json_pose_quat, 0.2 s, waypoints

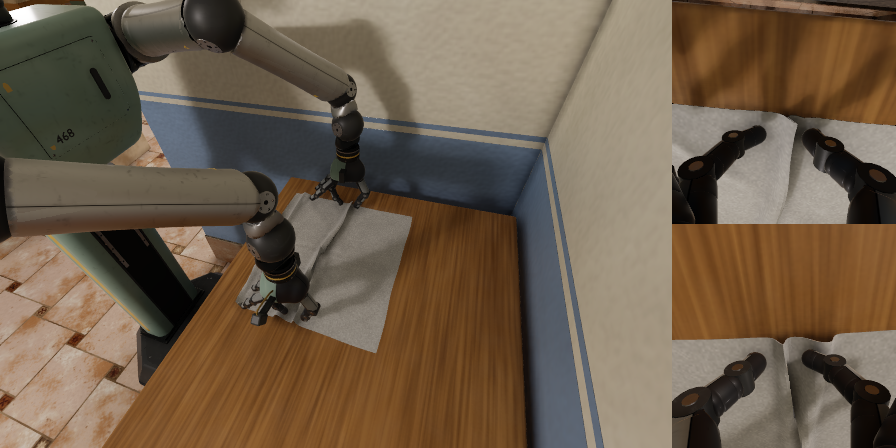R 582 -112 33, 0 0 -100, -100 1 0, 30, tips 0 -24 145, 23 103 129, 0 23 147, -23 103 129. L 584 258 22, 0 -7 -100, 100 0 0, 30, tips 0 25 145, 23 -102 129, 0 -23 147, -23 -101 131. Camera 809 -389 641, -27 64 -72, 94 33 -6
{"right": {"position": [0.582, -0.112, 0.033], "rotation": [0.000, -0.705, 0.709, -0.002], "gripper": 0.030, "thumb": [0.000, -0.024, 0.145], "index": [0.023, 0.103, 0.129], "middle": [0.000, 0.023, 0.147], "ring": [-0.023, 0.103, 0.129]}, "left": {"position": [0.584, 0.258, 0.022], "rotation": [0.023, 0.707, 0.707, -0.024], "gripper": 0.030, "thumb": [0.000, 0.025, 0.145], "index": [0.023, -0.102, 0.129], "middle": [0.000, -0.023, 0.147], "ring": [-0.023, -0.101, 0.131]}}

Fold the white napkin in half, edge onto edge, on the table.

{"right": {"position": [0.575, -0.112, 0.034], "rotation": [0.000, -0.704, 0.710, -0.003], "gripper": 0.039, "thumb": [0.000, -0.029, 0.145], "middle": [0.000, 0.028, 0.147], "ring": [-0.023, 0.102, 0.130]}, "left": {"rotation": [0.024, 0.710, 0.703, -0.023], "gripper": 0.021, "thumb": [0.000, 0.020, 0.144], "index": [0.023, -0.100, 0.131], "middle": [0.000, -0.015, 0.145], "ring": [-0.023, -0.101, 0.130]}}
